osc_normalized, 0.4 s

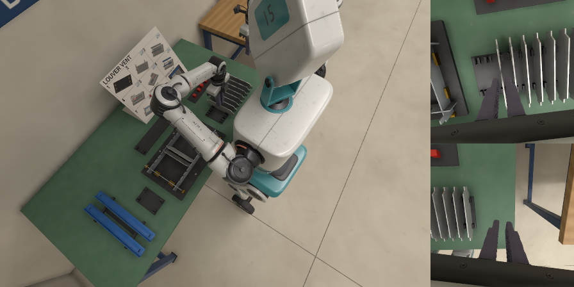R 399 -370 152, 0 0 -100, -8 -100 0, 14. L 365 -60 73, 0 0 -100, 9 -100 0, 13. Base. Camera -31 382 929, 29 -26 -92, -78 -62 -7

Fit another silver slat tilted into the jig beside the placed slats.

[0.000, 0.000, 0.000, 0.000, 0.000, 0.000, 0.78, -0.001, 0.000, -0.159, 0.000, 0.000, 0.000, 0.79, 0.000, 0.000, 0.000]
